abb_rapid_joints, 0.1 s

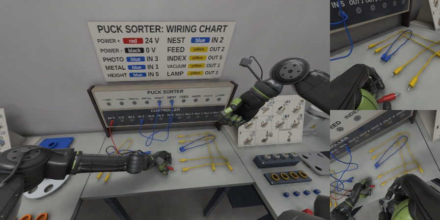R joints 121 89 -95 116 119 -90 106, 351 -299 329, -4 87 -49, 37 -44 -82, 14, tips 17 27 106, 17 67 108, 7 43 74, -10 40 66, -21 40 59. L joints 81 12 -119 95 33 -21 101, 396 -143 15, -30 -44 -85, -83 56 0, 13, tips 17 -27 107, 17 -67 108, 6 -43 74, -10 -40 66, -21 -39 60. Torso joints 469. Base. Head -17 36. Camera 107 -29 604, 77 -24 -59, -29 -96 0
T_ROB_R: MoveAbsJ [121.1,89.4,-94.9,116.1,118.8,-90.0,106.1], vmax, fine, tool0;
T_ROB_R: g_MoveTo 13.6;
T_ROB_R: Set_thumb [17.1,26.5,106.3];
T_ROB_R: Set_index [17.3,67.1,107.9];
T_ROB_R: Set_middle [6.6,43.2,73.7];
T_ROB_R: Set_ring [-9.9,40.0,65.7];
T_ROB_R: Set_little [-21.2,39.5,59.0];
T_ROB_L: MoveAbsJ [81.1,11.9,-118.6,95.2,33.1,-20.7,101.5], vmax, fine, tool0;
T_ROB_L: g_MoveTo 13.2;
T_ROB_L: Set_thumb [17.3,-27.1,106.6];
T_ROB_L: Set_index [17.4,-67.3,108.2];
T_ROB_L: Set_middle [6.5,-43.4,74.3];
T_ROB_L: Set_ring [-9.7,-40.3,66.3];
T_ROB_L: Set_little [-20.8,-39.1,59.8];
Set_torso [469.5];
Set_base [0.0,0.0,0.0];
Set_head [-17.0,35.9];

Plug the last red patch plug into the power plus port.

T_ROB_R: MoveAbsJ [121.0,89.5,-95.0,116.2,118.8,-89.9,106.1], vmax, fine, tool0;
T_ROB_R: g_MoveTo 13.8;
T_ROB_R: Set_thumb [17.1,25.8,105.9];
T_ROB_R: Set_index [17.3,67.2,107.9];
T_ROB_R: Set_middle [6.6,43.5,73.1];
T_ROB_R: Set_ring [-10.0,40.4,65.5];
T_ROB_R: Set_little [-20.9,39.5,59.1];
T_ROB_L: MoveAbsJ [79.5,10.7,-119.3,93.2,31.3,-19.8,102.4], vmax, fine, tool0;
T_ROB_L: g_MoveTo 13.7;
T_ROB_L: Set_thumb [17.2,-27.1,106.5];
T_ROB_L: Set_index [17.4,-67.4,108.1];
T_ROB_L: Set_middle [6.5,-43.3,74.4];
T_ROB_L: Set_ring [-9.7,-40.3,66.4];
T_ROB_L: Set_little [-20.5,-39.1,59.9];
Set_torso [470.5];
Set_base [0.1,0.0,0.0];
